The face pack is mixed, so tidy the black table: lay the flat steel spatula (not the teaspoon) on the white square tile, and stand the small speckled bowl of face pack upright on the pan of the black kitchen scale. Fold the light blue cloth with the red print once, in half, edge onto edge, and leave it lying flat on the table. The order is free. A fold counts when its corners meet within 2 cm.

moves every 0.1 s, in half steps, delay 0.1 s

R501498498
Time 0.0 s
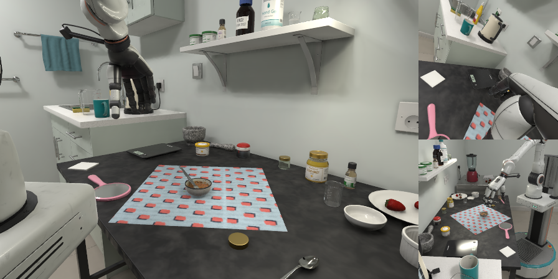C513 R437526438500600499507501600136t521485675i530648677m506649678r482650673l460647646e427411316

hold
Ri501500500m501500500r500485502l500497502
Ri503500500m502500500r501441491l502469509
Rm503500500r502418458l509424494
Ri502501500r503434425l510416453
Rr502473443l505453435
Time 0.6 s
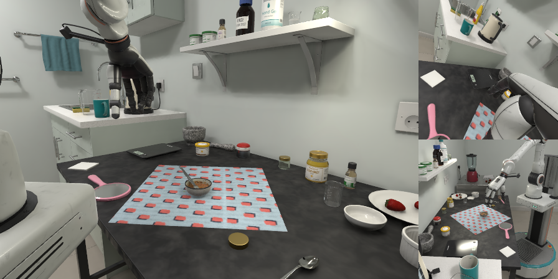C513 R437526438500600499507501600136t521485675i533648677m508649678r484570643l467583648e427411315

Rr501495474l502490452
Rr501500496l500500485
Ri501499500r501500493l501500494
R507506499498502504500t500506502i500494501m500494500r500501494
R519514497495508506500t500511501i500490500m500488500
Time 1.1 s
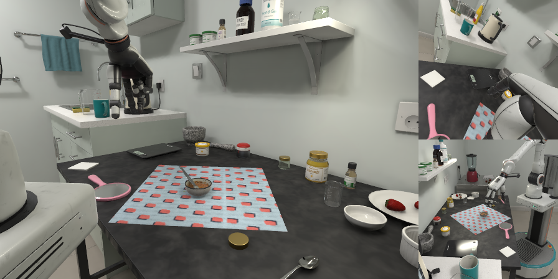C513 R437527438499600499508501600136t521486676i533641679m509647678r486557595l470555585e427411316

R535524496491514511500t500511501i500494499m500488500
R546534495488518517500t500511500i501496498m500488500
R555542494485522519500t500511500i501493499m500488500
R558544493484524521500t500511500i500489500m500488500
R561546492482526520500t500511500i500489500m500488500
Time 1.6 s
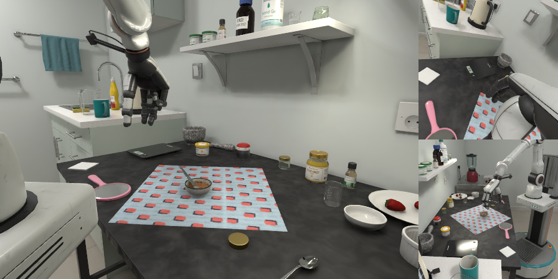C513 R449536436482598488524516596100t522506677i534628678m509626678r486557594l470555585e431412327

R561546490482526520500t500511500i500488500m500488500
R561546492485526519500t500510500i500489500m500488500
R559546491485524519500t500509500i500488500m500488500
R559546491483524519500t500509500i500488500m500488500
R560546489483524519500t500509500i500488500m500488500
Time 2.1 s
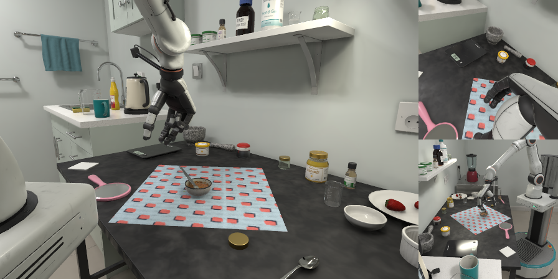C513 R464549433458589480540538584064t522521677i534608678m509606678r486557594l470555585e442418343

R560546489483524519500t500510500i500487500m500488500
R560548489483526519500t500510500i500489500m500495500
R558548489485524519500t500511500i500494500m500495500
R553542489486522518500t500503499i500497499m500497499r500500499
R543536491487518514500t501515496i499491498m500490497r500500496l500501497
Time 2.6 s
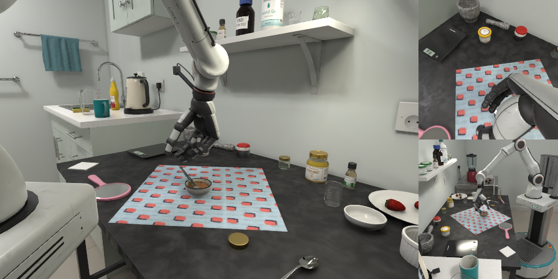C513 R478561430437575479547558566036t522536677i534593678m509594678r486557594l470555585e458428354

R531526494491514509500t500504500i500499500m500499500r500500499l501500500
R518512495496508505500t500509498i499497499m500497499r500500499l500500499
R506502496t501519494i499492497m500492497r500501497l500500497
Rt499496501i500503501m500503501r500500501l500500501
Ri501507502
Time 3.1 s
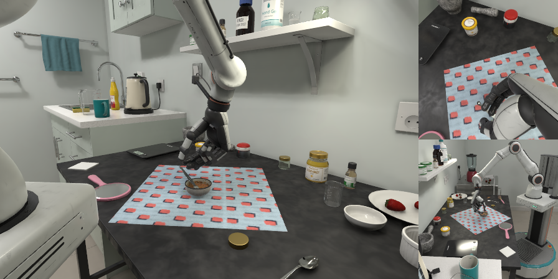C513 R482564429431570481548564560011t522553672i533586676m509586675r486557591l470556582e463432357

Rt499487504
hold
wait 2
R499496497
hold
hold
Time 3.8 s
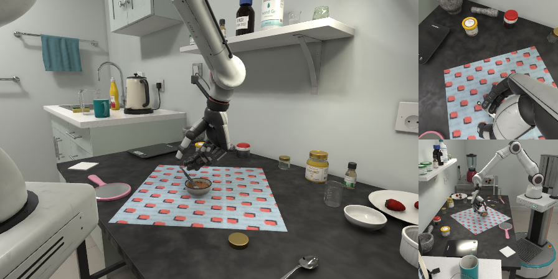C513 R482564429432571481549563560032t521540676i534593678m509593678r486557594l470556584e463432357

R500500500500502500500
R502502505496506498500
R506508511495508496500
R504516511495508496500
R501524507
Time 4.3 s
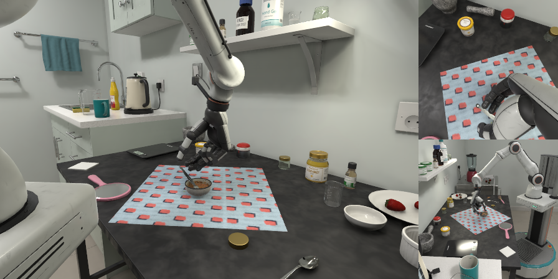C513 R484566431432571482553564556032t521540676i534593678m509593678r486557594l470556584e463433358

R499528502498502499500
R500528500
R499528497
R499524497501500498500
R499516497
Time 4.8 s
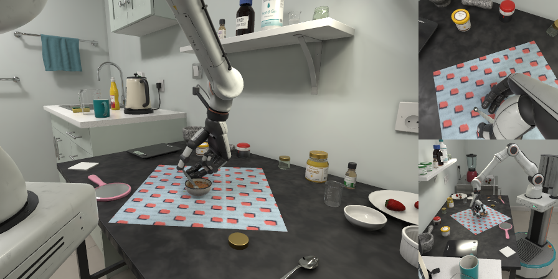C513 R484574432432571482553565554032t521540676i534593678m509593678r486557594l470556584e465437362

hold
hold
Rt500503500i500498500m500498500
Rt500505500i500495500m500495500
Rt500505500
Rt500504500i500495500m500495500
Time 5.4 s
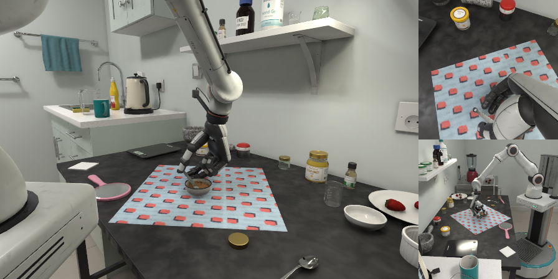C513 R484575432433572482554564555025t521544676i534590678m509589678r486557594l470556584e465437362

Rt500504500i500495500m500495500
Rt500504500i500495500m500495500
Rt500504500i500495500m500495500
Rt500504500i500495500m500495500
Rt500504500i500495500m500495500
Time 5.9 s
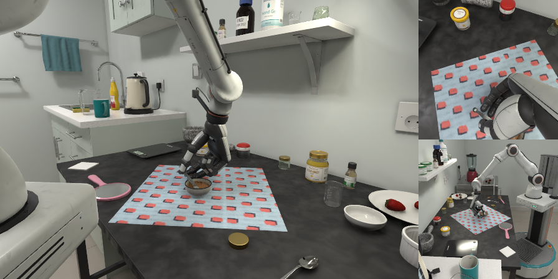C513 R484575432433572482554564555011t522550677i534582678m509582678r486557594l470556584e465437362

Rt500504500i500495500m500495500
Rt500504500i500495500m500495500
Rt500504500i500495500m500496500
Rt500502500
Rt500504499i499498499m500499499r500500499
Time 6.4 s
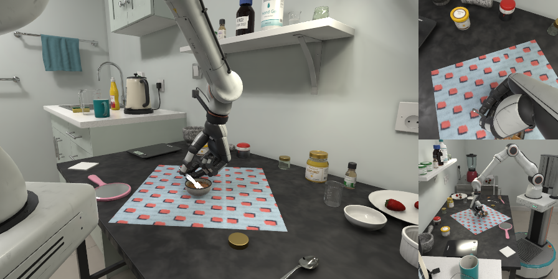C513 R484575432433572482554564555000t522554677i534575679m509574678r486557594l470556584e465437362

R498498499t501509497i499496498m500497498r500500496l500501497
Rt501513495i498495497m500496497l501501496
R498496499r500500496
R499488497i498493498m499494498r500500496l501501497
R499476497t501511497i499493498r500500496l501501497
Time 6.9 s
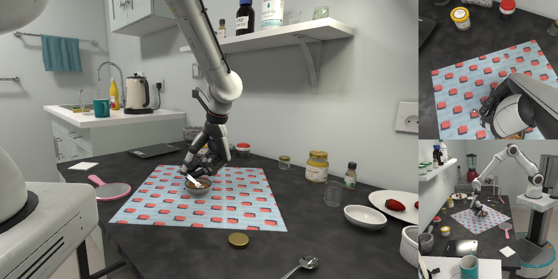C513 R484575432433572482554564555000t522557676i533575678m509574677r486557589l470557580e465437362

R499462497r500501496l500501497
R498450499r500501496l500501497
R500450500
R501460498i499495498m500495497r499501496l500501497
R499478497
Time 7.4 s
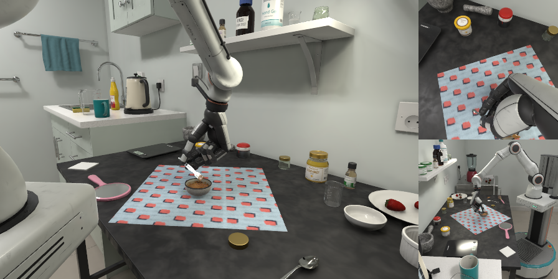C513 R484564432433572482554564555000t521556676i534574678m508573678r486558583l469558575e461432357

Rt501512496r500502497l500501497
hold
hold
R480498506501498498500r499502499
R455500517503496497500
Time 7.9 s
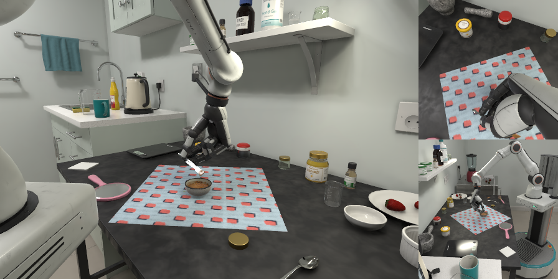C513 R483563432433572482554564555000t521556676i534574678m509574678r486560580l469560572e461431357

R426500528505492494500
R407502535507490490500
R397500539508488488500
R392502539507488490500
R392502541509490491500
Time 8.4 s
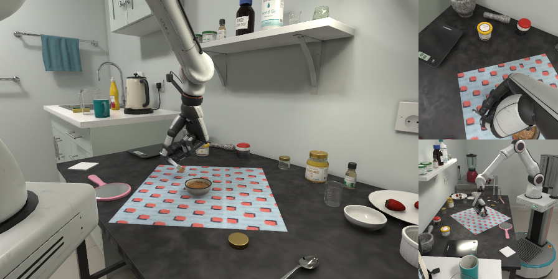C513 R461564441441578479553557562000t521556676i534574678m509574678r486561579l469560572e448428360

R392502541509490491500
R392502539509488491500
R392502541509488491500
R394500540509490491500
R392500539510490492500
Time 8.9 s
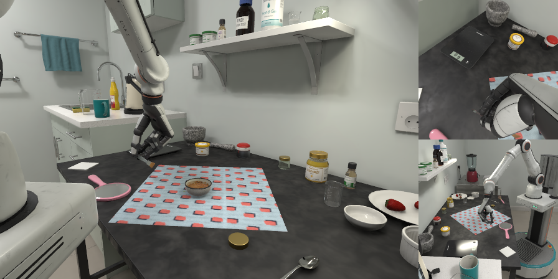C513 R433565454451584478551548572000t521556676i534574678m509574678r486561579l469560572e435428364

R392502539510490492500
R392504541509490491500
R396502541509490491500
R394502540509488491500
R395500538509488491500
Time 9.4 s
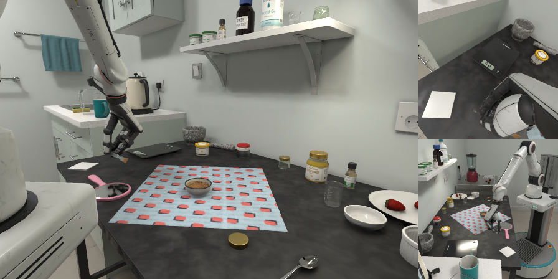C513 R405567466462590480547537580000t521556676i534574678m509574678r486561579l469560572e421432369

R394502540509488491500
R392502541510488492500
R398504537510490492500
R411508532508492493500
R426518528507492494500t502512496
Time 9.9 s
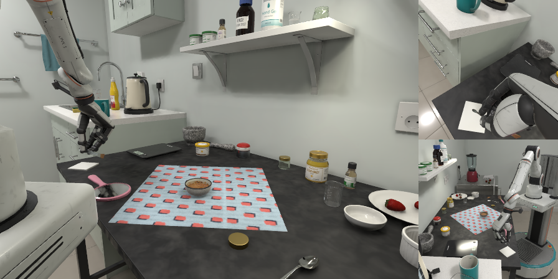C513 R377568477473595483541527587000t521556676i534574678m509574678r486561579l469560572e407441376

R457536518
R481550507503498499500
R499542502
R503526499
R503512497
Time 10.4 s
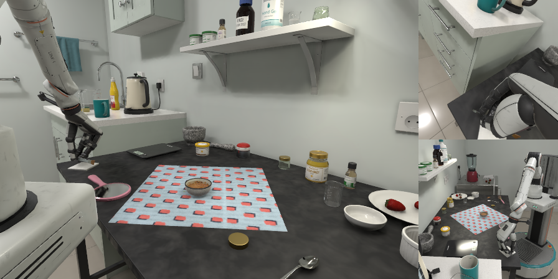C513 R368579481477596483539525589000t522556676i534574678m509574678r486561579l469560572e402449381

hold
hold
hold
hold
hold
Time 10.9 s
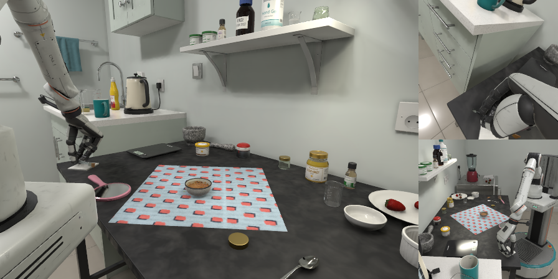C513 R368580481476596484539525589000t522556676i534574678m509574678r486561579l469560572e402449381

R505496498
hold
hold
hold
Rt501506498i499497499m500497499
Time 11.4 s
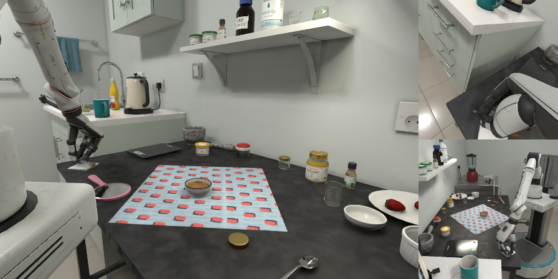C513 R369580481476596484539524589000t522556676i534574678m509574678r486561579l469560572e402448381

Rt499500500i500499500m500499500
Rt500499500i500501500m500501500
Rt500499500i500502500m500502500
Rt500499500i500503500m500503500
Rt500498500i500503500m500503500
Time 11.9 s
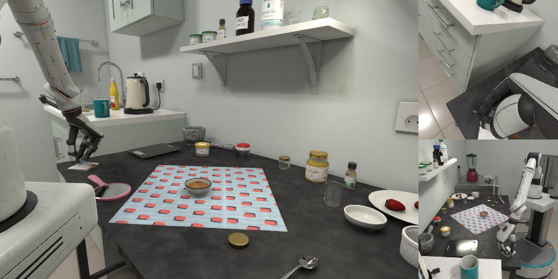C513 R369580481476596484539524589001t521554677i534576678m509576678r486561579l469560572e402448381

Rt500492500i500509500m500509500r500498505l501498504
Ri500510500m500510500l500498504
Rr500497509l501497508
Rr500499506l500499505
Rr500500505l500500504
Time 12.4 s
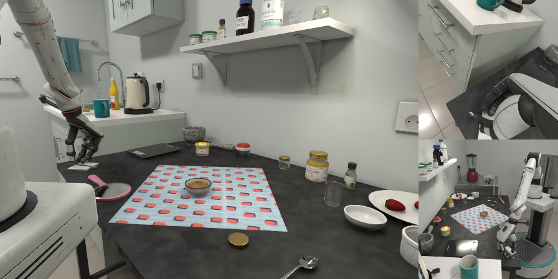C513 R369580481476596484539524589019t521546677i534587678m509586678r486558587l469556579e402448381

Rm500502500r500500503l501500502
Rr500500503l501500502
Rr500500503l501500502
Rm500501501r500499502l500500502
hold
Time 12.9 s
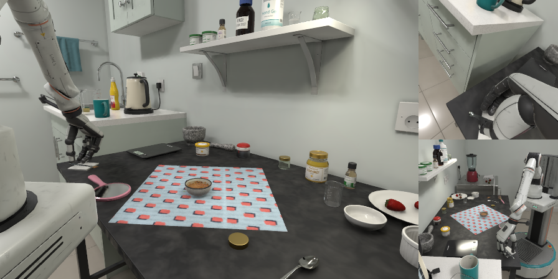C513 R369580481476596484539524589020t521546677i534587678m509587677r486558593l469557583e402448381

Rr500499501l501499501
R501488498t500494500i500505500m500507501
R501468498t500489500i500511500m500515500
R511446494502502501500t500484500i500515500m500517500
R529432484501506498500t500483500i500517500m500515500
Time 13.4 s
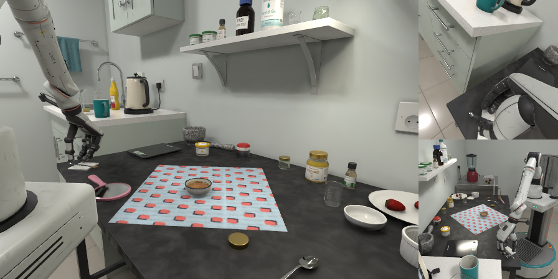C513 R369577481476596484539524589033t521540677i534593678m509595678r486557594l470556584e403447380

R554440472500512496500t500483500i500517500m500514500
R580470459500520496500t500483500i499517500m500515500
R596494451499524493500t500483500i499516500m500516500
R602500449499524493500t500483500i500516500m500516500
R602500449499524493500t500487500i500512500m500512500
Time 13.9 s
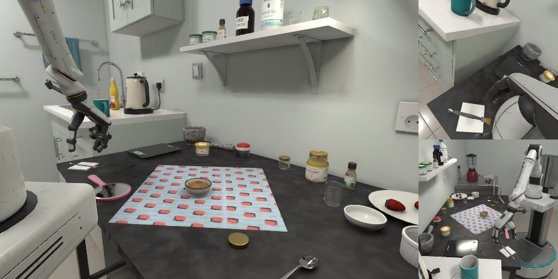C513 R387566472478597489553521582093t521510677i533624678m509624678r486557594l470556584e411433368

R600502448499524493500
R599502450498524490500
R599500450498524490500
R600500448500524491500
R600502448500524491500
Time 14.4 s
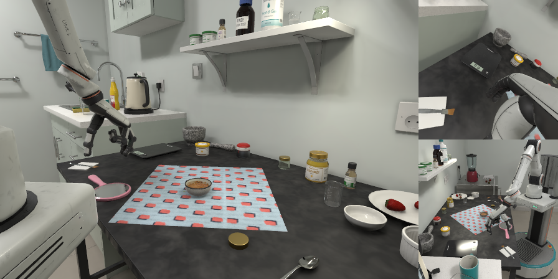C513 R411566460481598493570518569113t521499677i533633678m509633678r486557594l470556584e417427362

R602502449500524491500
R599500450500524491500
R599500450498524490500
R600502448498524490500
R599502450500524491500
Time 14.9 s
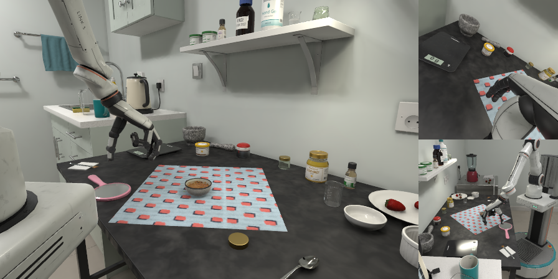C513 R440566445487599497586512550113t521499677i533633678m509633678r486557594l470556584e425422355

R599500450500524491500
R599500450500524491500
R597500449500526491500
R597502449500526491500
R599502450500524491500
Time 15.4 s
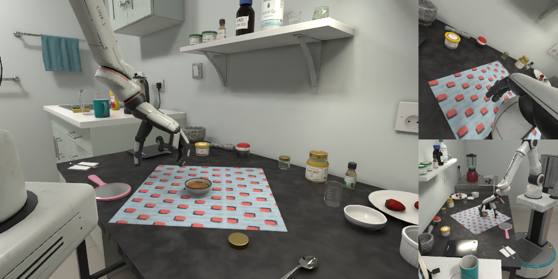C513 R467567431493600500595507529113t521499677i533633678m509633678r486557594l470556584e432420351

R599500450500524491500
R594500452500524491500
R577500460500520491500
R555500470499514493500
R532500482498510495500
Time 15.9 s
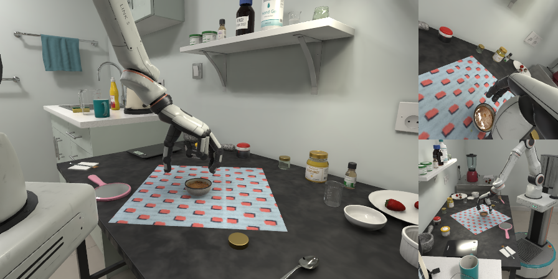C513 R490567419498600501599502510113t521499677i533633678m509633678r486557594l470556584e439420350

R515500491
hold
hold
hold
hold
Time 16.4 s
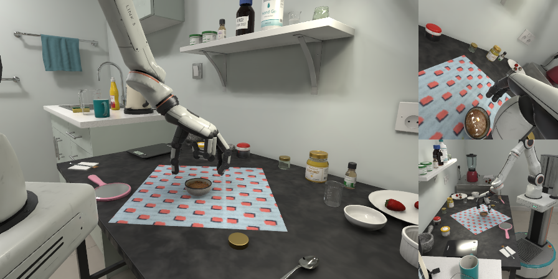C513 R493567418500600500600500507113t521499677i533633678m509633678r486557594l470556584e439421350

hold
R498500499
hold
R498500499
hold
